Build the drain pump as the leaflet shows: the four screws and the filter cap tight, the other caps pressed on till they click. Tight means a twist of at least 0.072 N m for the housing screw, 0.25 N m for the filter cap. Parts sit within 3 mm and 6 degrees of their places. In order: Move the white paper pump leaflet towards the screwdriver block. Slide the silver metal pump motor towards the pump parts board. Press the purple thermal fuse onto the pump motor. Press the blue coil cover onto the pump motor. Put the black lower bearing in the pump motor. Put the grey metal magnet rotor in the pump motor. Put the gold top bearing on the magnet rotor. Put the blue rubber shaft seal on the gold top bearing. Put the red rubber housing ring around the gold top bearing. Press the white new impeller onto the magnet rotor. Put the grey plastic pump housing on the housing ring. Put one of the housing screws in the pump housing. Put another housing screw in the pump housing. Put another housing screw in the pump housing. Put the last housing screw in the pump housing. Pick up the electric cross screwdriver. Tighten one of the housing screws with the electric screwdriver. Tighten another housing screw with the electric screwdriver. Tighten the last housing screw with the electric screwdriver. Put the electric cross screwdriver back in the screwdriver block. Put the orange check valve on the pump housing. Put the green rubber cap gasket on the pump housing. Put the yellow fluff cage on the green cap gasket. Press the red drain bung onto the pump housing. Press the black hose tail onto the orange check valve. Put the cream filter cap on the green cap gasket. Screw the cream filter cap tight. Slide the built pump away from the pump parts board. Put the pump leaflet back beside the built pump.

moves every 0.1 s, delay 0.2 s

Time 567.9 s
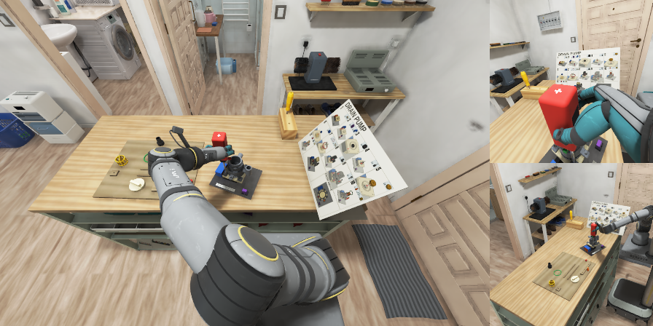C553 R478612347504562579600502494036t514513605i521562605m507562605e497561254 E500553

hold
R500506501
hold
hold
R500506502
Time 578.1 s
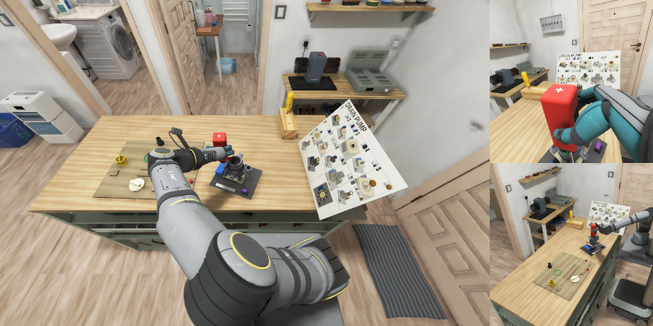C553 R477612347505563578600498495036t515514605i520562605m506562606e495563252 E500553

hold
hold
hold
hold
hold
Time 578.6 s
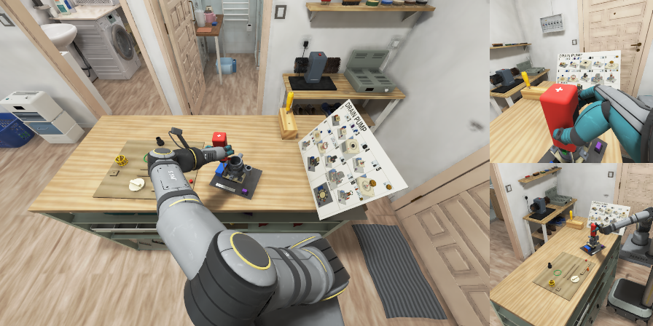C553 R477612347505563578600498495036t516514604i520562605m507562605e495563252 E500553

hold
hold
R502502501
hold
hold
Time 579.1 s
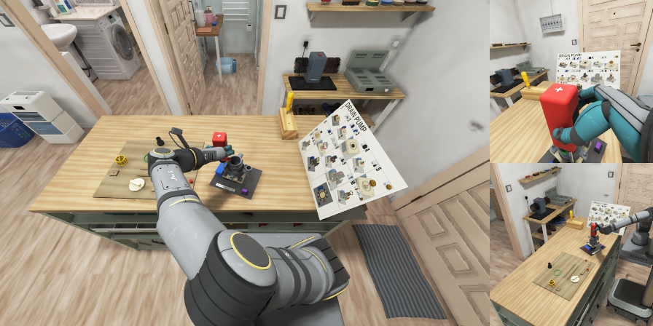C553 R478612347505563578600498494036t516514604i520562605m506562605e495563252 E500553

hold
hold
hold
hold
hold
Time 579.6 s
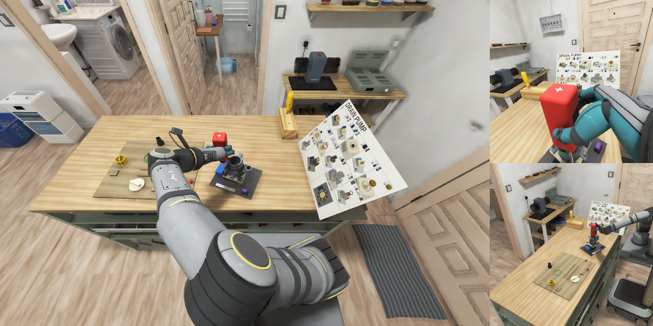C553 R478613347506563578600498494036t516513604i520562605m506562605e495563252 E500553

hold
Rt503530491
hold
hold
hold
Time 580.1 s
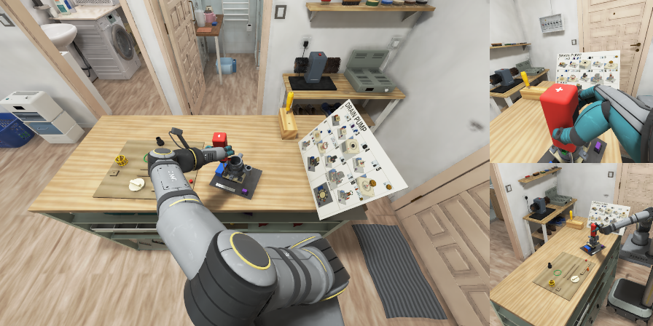C553 R478613347506563578600498494036t516513604i520562605m506562605e495563252 E500553

hold
hold
hold
R501502502
hold
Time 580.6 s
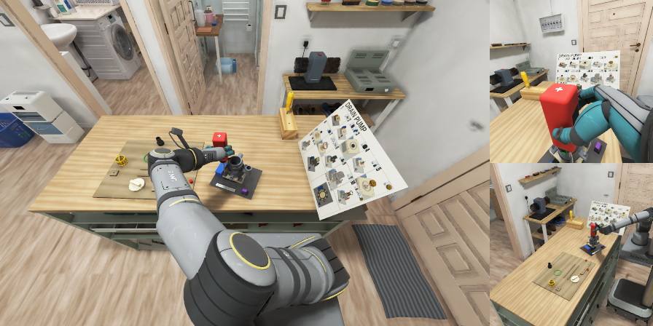C553 R478613347506563578600498494036t516513604i520562605m506562605e495564252 E500553

R502503501
hold
R501503501
hold
hold
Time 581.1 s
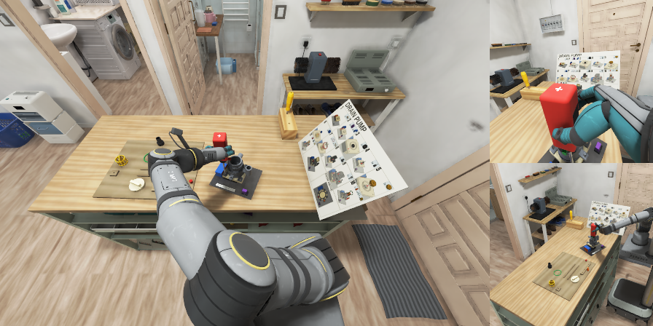C553 R478613347506563578600498494036t516513604i520562605m507562605e494564252 E500553

hold
hold
hold
hold
hold
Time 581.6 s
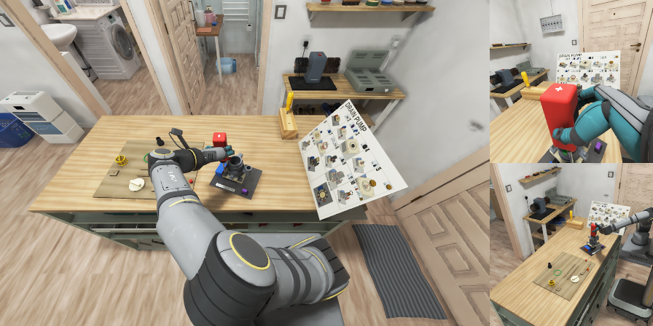C553 R477613347505563578600498495036t515514604i521562605m507562605e494564252 E500553

hold
hold
hold
Rt498530491m498484494
hold
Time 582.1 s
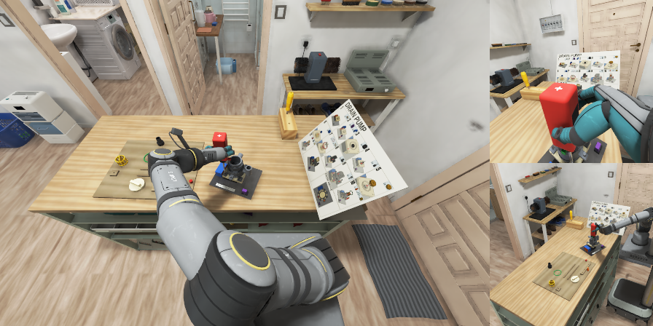C553 R478613347506563578600498494036t517513604i520562605m507562605e494564252 E500553

hold
hold
hold
hold
hold
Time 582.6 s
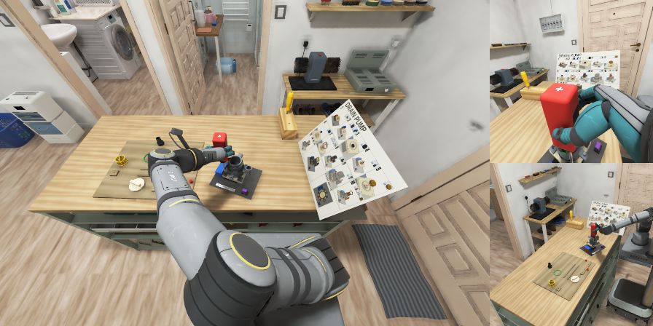C553 R478613347506563578600498494036t516513604i520562605m506562605e495564252 E500553

hold
hold
hold
hold
hold
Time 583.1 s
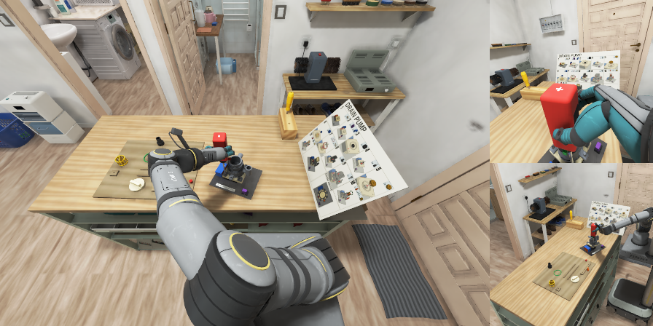C553 R478613347506563578600498494036t514514604i520562605m506562605e494564252 E500553

hold
hold
R502503502
hold
hold
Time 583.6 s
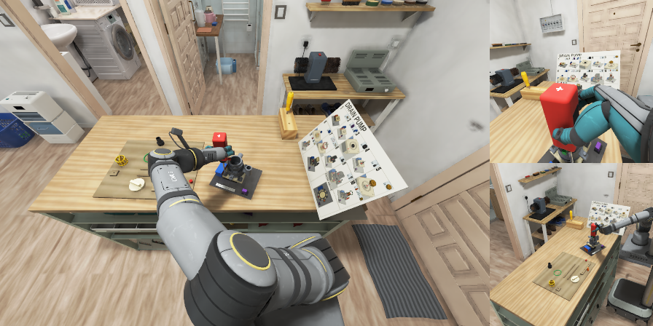C553 R478613347506563578600498494036t516513604i520562605m506562605e495563252 E500553

hold
R501498501
R502493501e505496504
R502488502
R503485502
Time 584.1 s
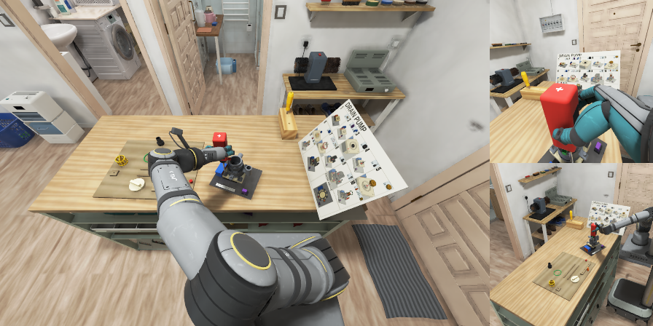C553 R478612347506563578600498494036t515513604i520562605m505562605e495563252 E500553

R503488500t503530492
hold
hold
hold
R498496509500499500500
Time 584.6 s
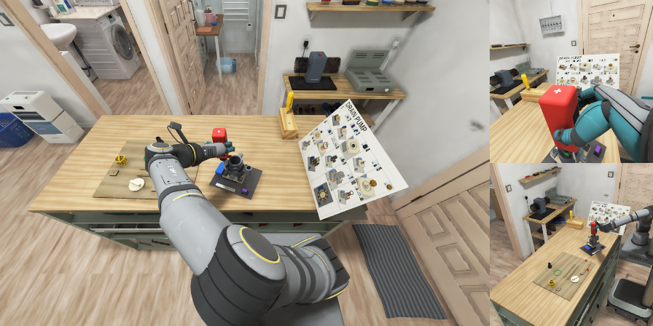C553 R478608347506563577600498494036t513513604i520562605m505562605e497561253 E500553

R495493518500497500500
R497493527500496500500
R503494531500496500500
R512496531500496500500t504531491i499486497
R518498528501496500500
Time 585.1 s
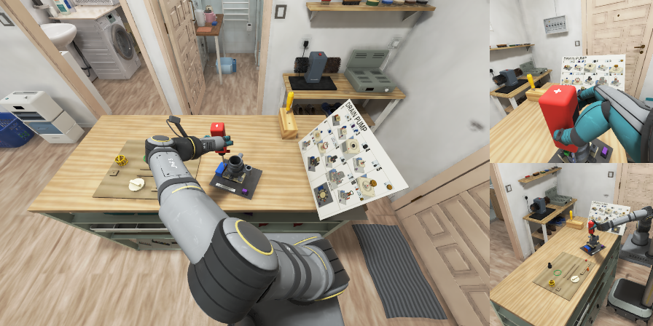C553 R477606353504563577600498497036t513513604i520561605m505562605e496562256 E500553

R520502520
R518504512501497500500
R512507506
R507508502
R503507501
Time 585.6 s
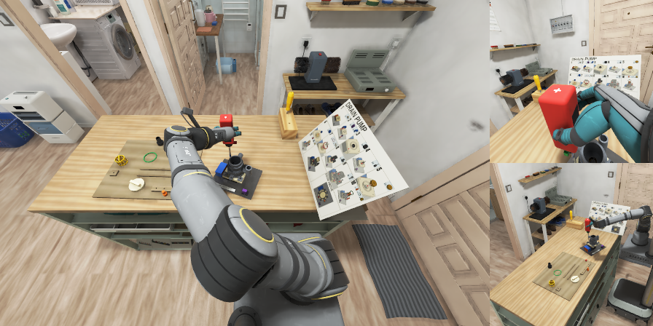C553 R483607363500563578600497502036t514513605i520561605m505561605e496562260 E500553

R502503500
hold
hold
hold
R499499502
R498499504
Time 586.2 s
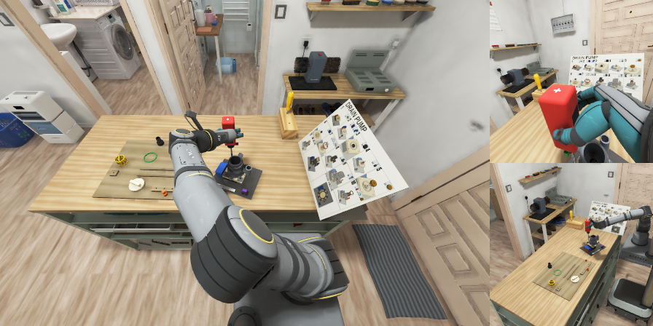C553 R484609363500562578600497503036t514513605i520561605m505561605e496562260 E500553

R498500504
hold
R501500501500500500500
hold
hold
R502500500
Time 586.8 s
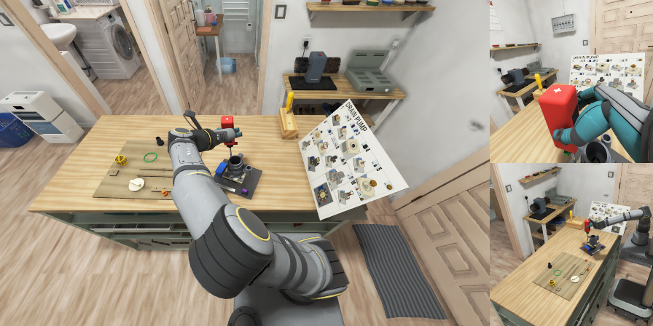C553 R483610365500562578600497503036t514513605i520561605m505561605e495563261 E500553

R502501500
R502501500
R501501500
R501501500
R501502500
R502502500
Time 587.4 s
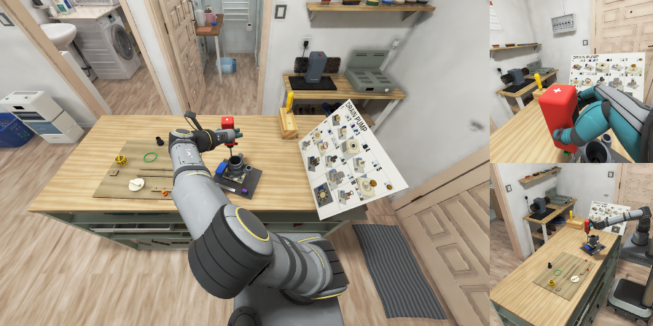C553 R484611365500562578600497503036t514513605i520561605m505561605e494563261 E500553

R502502500
hold
R501502500
R501502500
hold
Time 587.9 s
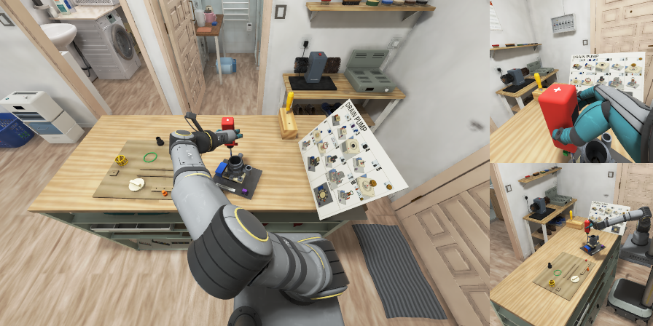C553 R484611365500562578600497503036t516513605i520561605m505561605e494563261 E500553

R501502500
hold
hold
hold
hold
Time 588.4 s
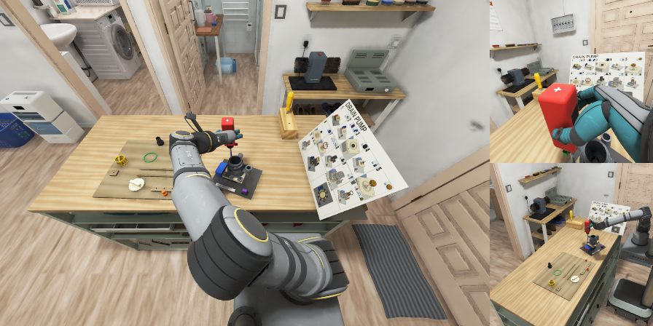C553 R484611364500562578600497503036t516513605i520561605m505561605e494563260 E500553

hold
hold
hold
hold
hold
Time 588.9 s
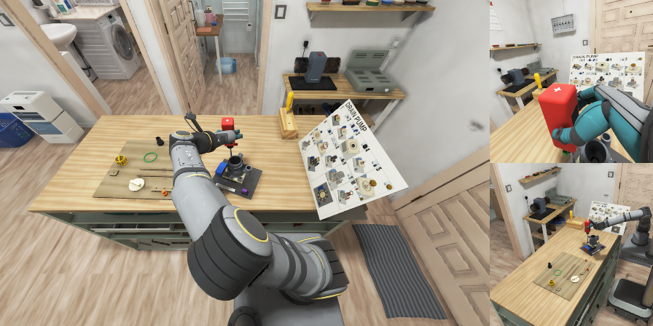C553 R484611364500562578600497503036t516513605i520561605m505561605e494563260 E500553

hold
R502503501
hold
Rt500531491i498485496m499485495
R501503501
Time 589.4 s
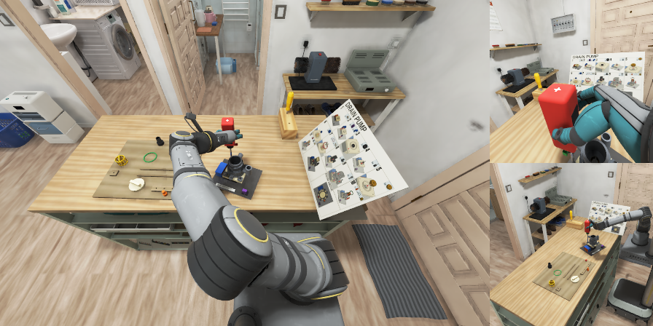C553 R484611364500562578600497503036t516513605i520561605m505561605e494563260 E500553

hold
R501503500
hold
hold
hold
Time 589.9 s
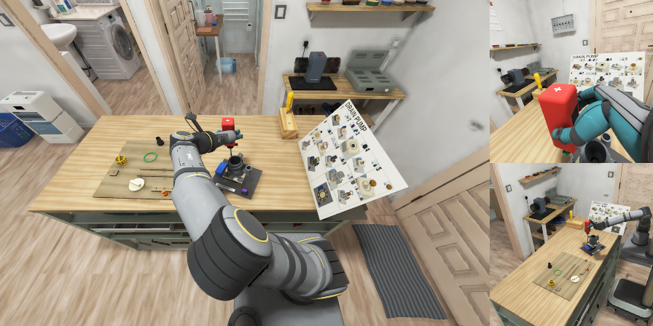C553 R484612364500562578600497503036t516513605i520561605m505561605e494563260 E500553

R501504501
hold
hold
Rt499531491m500486495
hold
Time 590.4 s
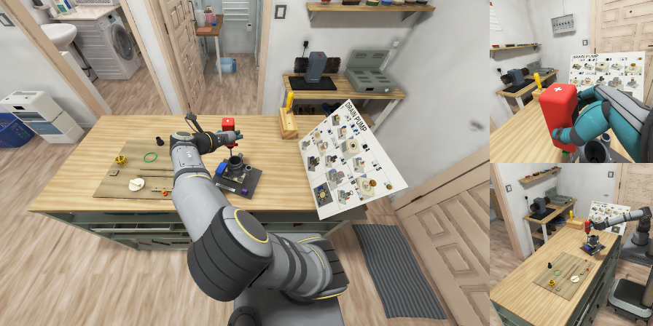C553 R484612364500562578600497503036t516513605i520561605m505561605e494563260 E500553

R501504501
hold
R501504500
hold
R500504501
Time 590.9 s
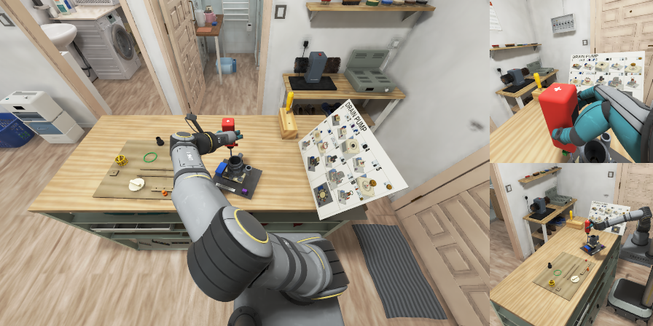C553 R484612364500562578600497503036t516513605i520561605m506561605e494563260 E500553

hold
R500505501t498531491
R501505501
hold
hold
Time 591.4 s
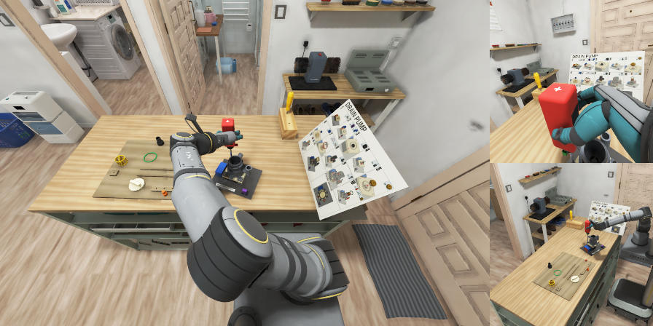C553 R484612364500562578600497503036t516513605i520561605m506561605e494563260 E500553

R501505502
hold
hold
hold
hold
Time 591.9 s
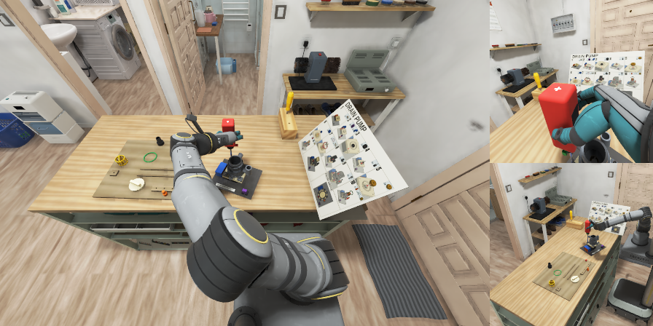C553 R484612364500562579600497503036t516513605i520561605m506561605e494563260 E500553

hold
hold
hold
R500504501t497531491i499486496
hold
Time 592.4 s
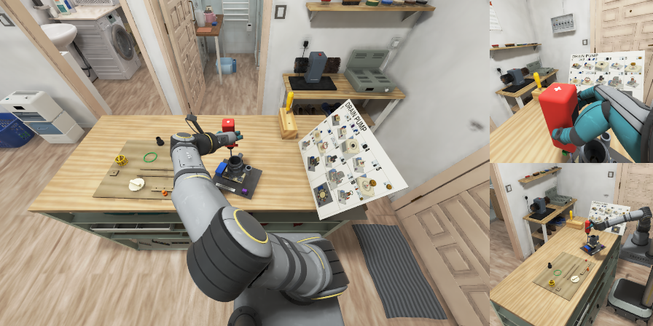C553 R484612364500562578600497503036t516513605i520561605m506561605e494563260 E500553

hold
hold
hold
hold
hold
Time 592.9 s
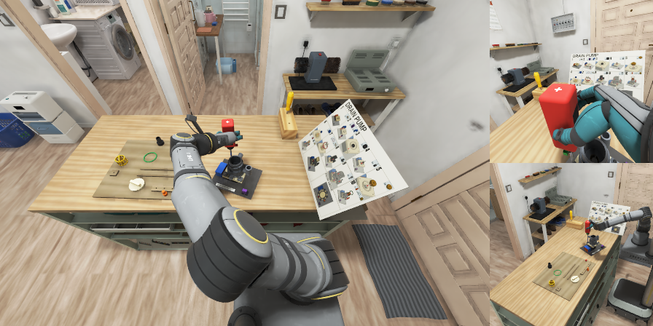C553 R484613364499562578600498503036t514513604i521561605m506562605e494563260 E500553

hold
hold
Rt501530492m498484494
hold
hold
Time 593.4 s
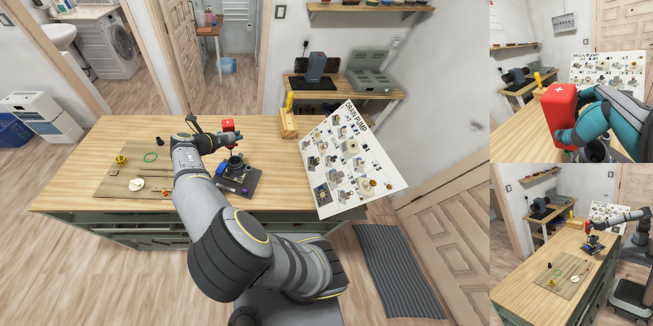C553 R484612364499562578600498503036t514514604i521562605m506562605e494563260 E500553

hold
hold
hold
hold
hold
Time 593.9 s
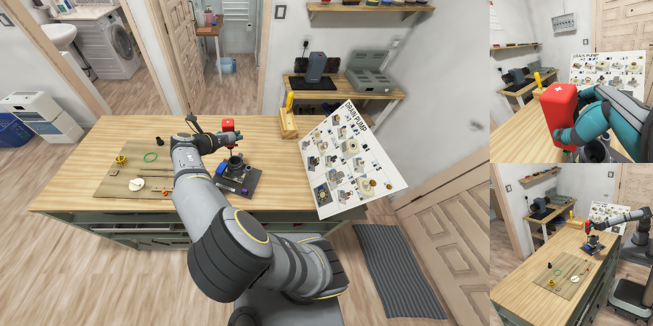C553 R484613364499562578600498503036t515513604i521562605m505562605e494563260 E500553

hold
hold
hold
hold
hold
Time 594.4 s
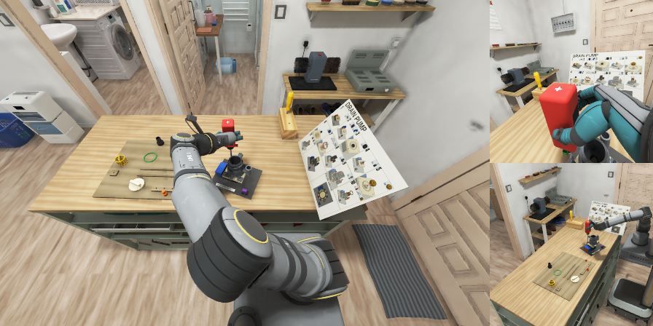C553 R484613364499562578600497503036t515513604i521562605m505562605e494563260 E500553

hold
hold
hold
hold
Rt503531491i497485496
